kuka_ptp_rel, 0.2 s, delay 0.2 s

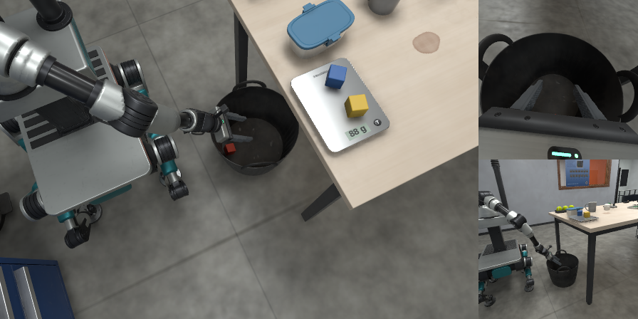R joints -43 117 31 64 -18 -31 139, 198 553 246, 12 68 -72, 99 -17 0, 80. Torso joints 18. Camera 676 301 1520, -28 13 -95, 43 90 0

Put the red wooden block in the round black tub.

PTP_REL {A1 1.88, A2 -7.29, A3 -0.77, A4 11.52, A5 3.86, A6 -4.10, A7 -2.27}
